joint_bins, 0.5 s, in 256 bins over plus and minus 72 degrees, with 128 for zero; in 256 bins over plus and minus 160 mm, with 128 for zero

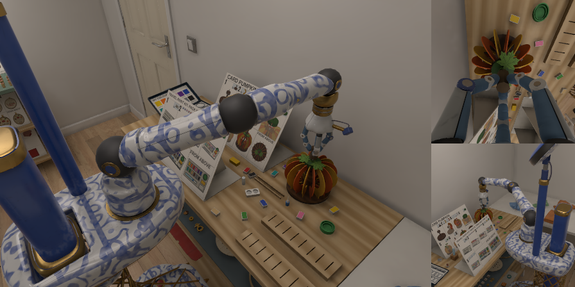R joints 42 68 61 52 -55 83 -157, 641 -207 194, 0 0 -100, -94 35 0, 16, tips 0 -16 146, 14 8 146, -14 8 146. Torso joints 590. Base. Camera -58 -645 821, 45 66 -60, 80 -60 -6

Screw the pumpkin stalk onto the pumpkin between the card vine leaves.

128 128 128 127 128 128 128 3 128 128 128 127 129 128 128 128 128 128 128 128 128
